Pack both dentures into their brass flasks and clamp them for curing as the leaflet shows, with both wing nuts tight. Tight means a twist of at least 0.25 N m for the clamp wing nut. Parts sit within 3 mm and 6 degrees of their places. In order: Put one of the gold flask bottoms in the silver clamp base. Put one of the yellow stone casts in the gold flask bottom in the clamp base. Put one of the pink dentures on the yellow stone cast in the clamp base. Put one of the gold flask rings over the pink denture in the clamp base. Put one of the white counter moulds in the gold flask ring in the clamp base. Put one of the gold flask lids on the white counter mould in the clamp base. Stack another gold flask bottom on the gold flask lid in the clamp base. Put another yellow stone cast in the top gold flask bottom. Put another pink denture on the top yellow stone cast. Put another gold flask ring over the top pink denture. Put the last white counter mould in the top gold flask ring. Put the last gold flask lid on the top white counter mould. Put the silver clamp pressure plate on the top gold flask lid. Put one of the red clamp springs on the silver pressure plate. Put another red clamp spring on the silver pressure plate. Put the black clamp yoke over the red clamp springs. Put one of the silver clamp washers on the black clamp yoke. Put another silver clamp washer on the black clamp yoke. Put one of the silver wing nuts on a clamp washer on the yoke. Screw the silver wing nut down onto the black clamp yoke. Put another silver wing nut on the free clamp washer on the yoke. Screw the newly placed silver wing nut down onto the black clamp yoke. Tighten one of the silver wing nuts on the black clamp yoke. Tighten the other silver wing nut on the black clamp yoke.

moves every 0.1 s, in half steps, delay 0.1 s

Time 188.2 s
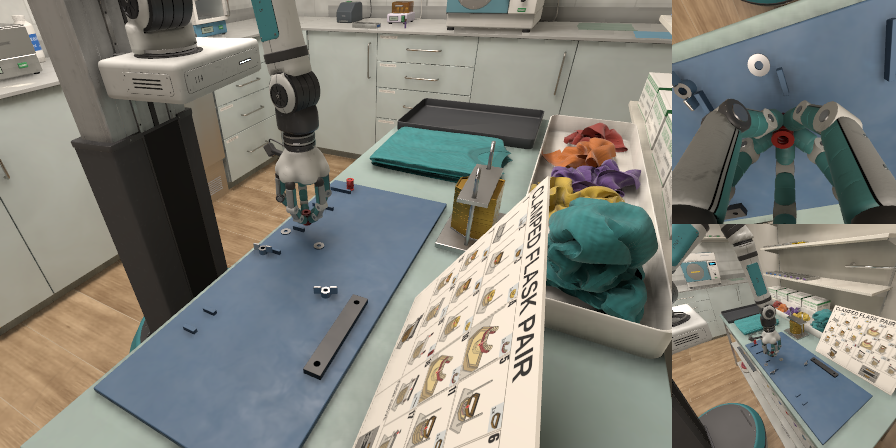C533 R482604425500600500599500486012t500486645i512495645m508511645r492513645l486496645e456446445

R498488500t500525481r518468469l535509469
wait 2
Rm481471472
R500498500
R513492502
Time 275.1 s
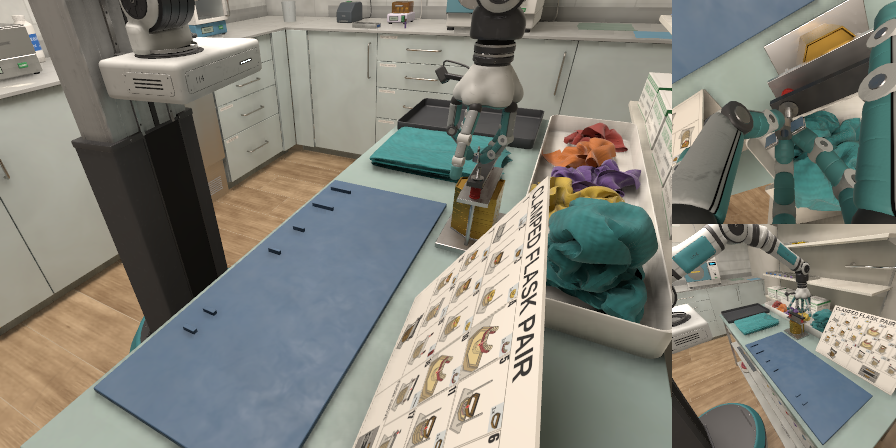C533 R561569412500600498595499469012t500487646i600468640m509512646r492512646l411471645e476462452

hold
hold
hold
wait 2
R495498497
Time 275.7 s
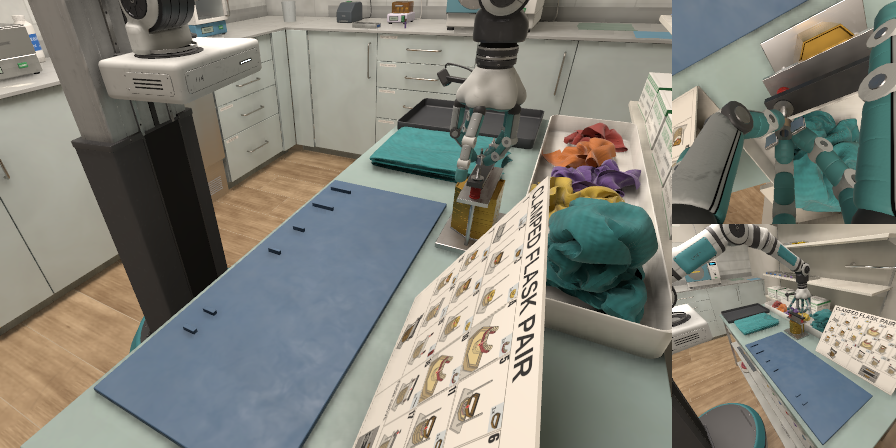C533 R562570412501600498595498470012t500487646i600468640m509512646r492512646l411471645e477464452

hold
hold
Rm493494495r506494496
hold
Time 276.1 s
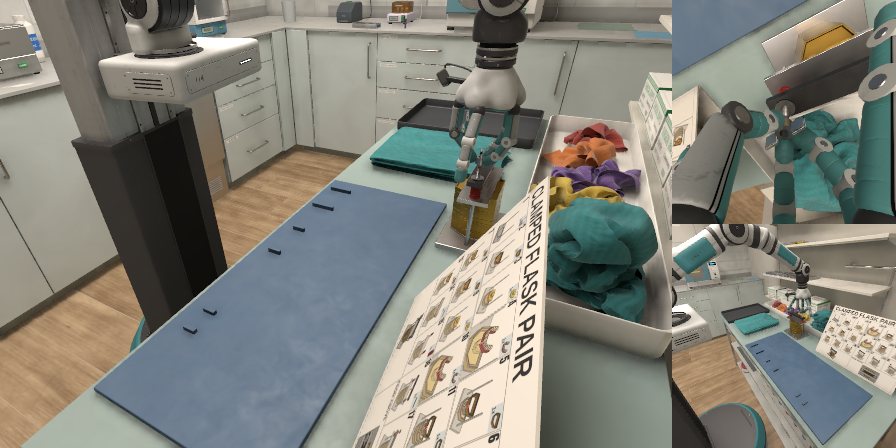C533 R562570412501600498595498470012t500487646i600468640m509512646r492512646l411471645e477464452

hold
R498500500
R498504500
R498506498
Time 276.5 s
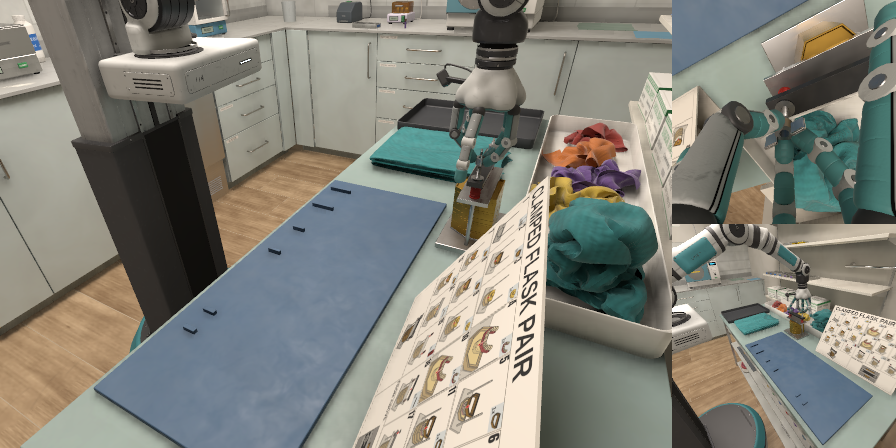C533 R562570412501600498595498470012t500487645i600468640m508512646r492512646l411471645e477464452

R498506498
R498506498
R498506500
R498506500
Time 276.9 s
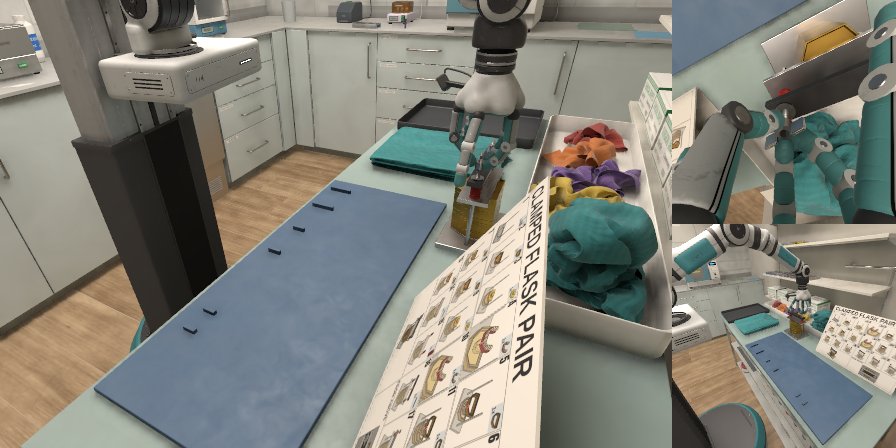C533 R562572411501600498595498470012t500487645i600468640m508512646r492512646l411471645e477465451

R498506500
hold
hold
hold
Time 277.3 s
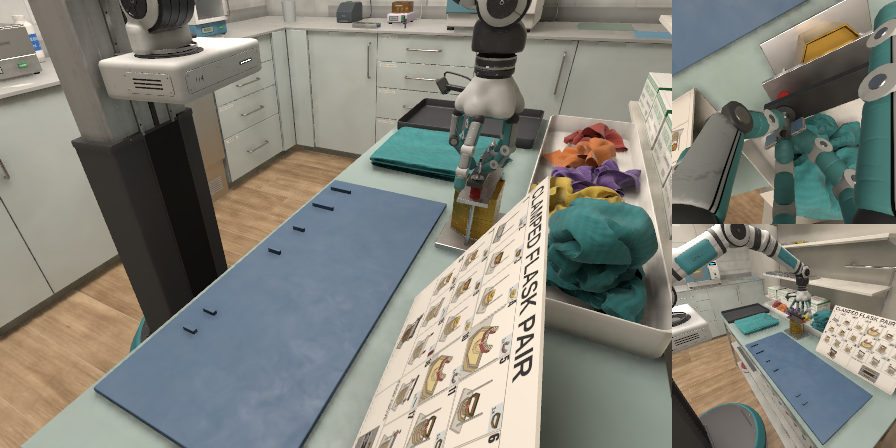C533 R562573412501600498595498470012t500487646i600468640m508512646r492512646l411471645e478466451

R498504498
R498510498
R498512498
R498508500500508498500
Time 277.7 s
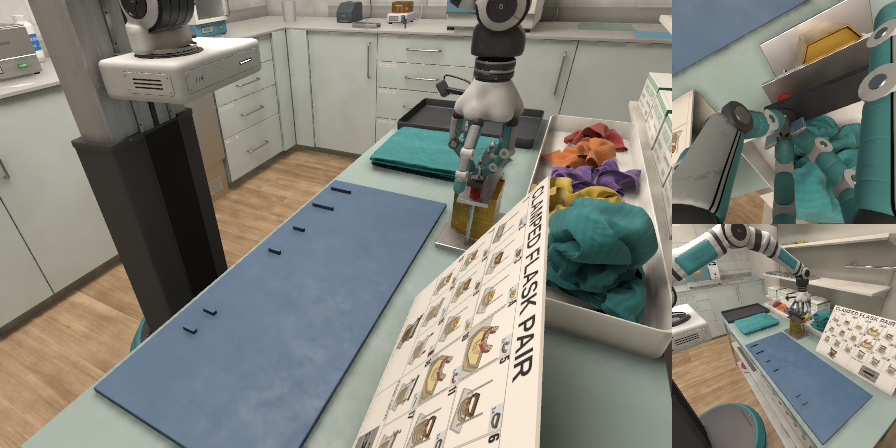C533 R562575412501600498595498470012t500487646i600468640m508512646r492512646l411471645e478466451

R498504500502544498500
R498500498504584499500
R498500498504602501500
R498500500502606502500
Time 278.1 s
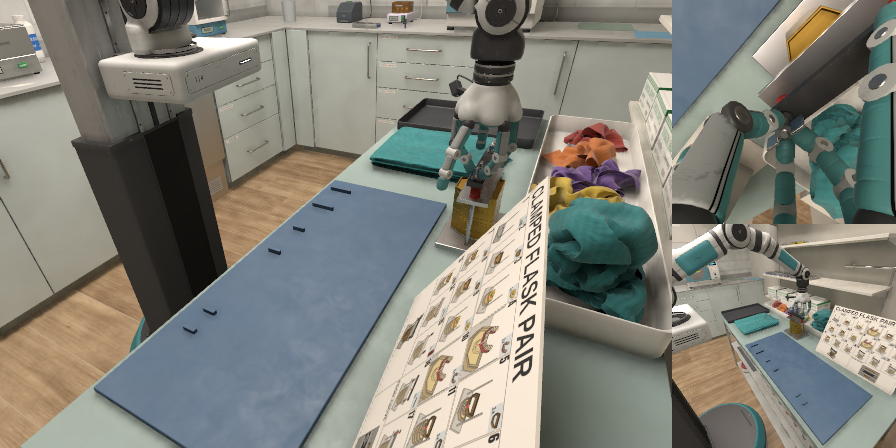C533 R562576412501600499575499434012t500487646i600468640m509511646r493512646l411471645e478467451

R498500500502608500500
R498498500502608500500
R498498500500608500500
R498500500500608500500t500508496m492495496
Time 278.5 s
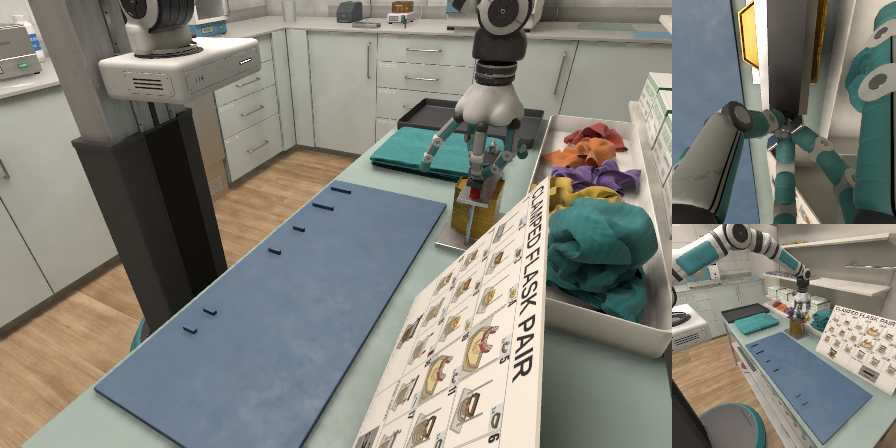C533 R562576412500600500505500400012t500487646i600468640m509511646r493512646l411471645e479468450

R498498500500606500500t500504498m496498498r502497498
R498498498500606500500t500499500m500499500r500499500
R498498498500584500500m500501500r500501500
R498498498500542498500m500501500r499501500
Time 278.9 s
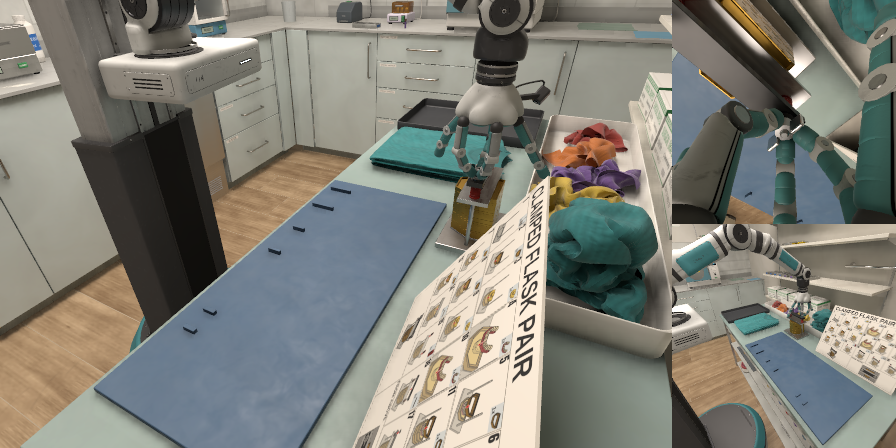C533 R562575412500600500434500425014t500485646i600468640m511511646r493513646l411471645e479468450

R498496500t500500499m500502500
R498494500500500500500t500499500r498501500
R498492500t500495500i502499499m503505500r496504500l497499499
R498490500t500489500i506498495m505508500r494507500l487496493
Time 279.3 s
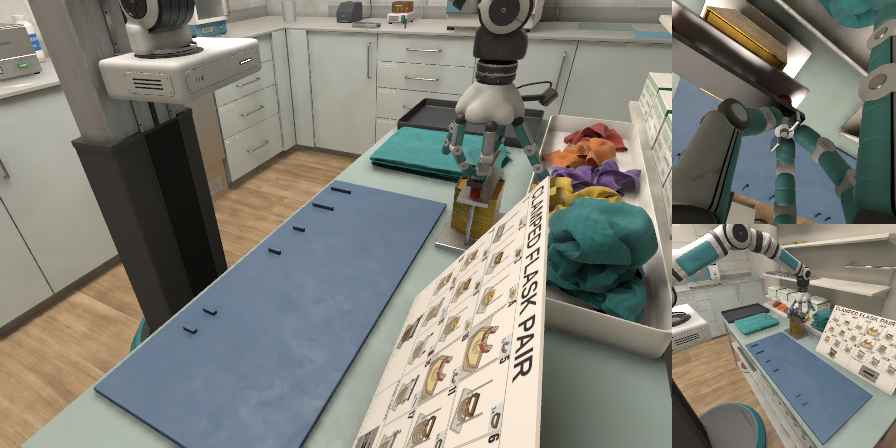C533 R562575412500600500426500432017t500484646i600468640m511513646r491514646l411471645e478468451

R498490500t500488500i508497493m507510500r492509500l484495491
Rt500488500i507498495m507511500r492510500l485495490
Rt500492501i506498495m505508501l488496491
Ri510497491l492498493
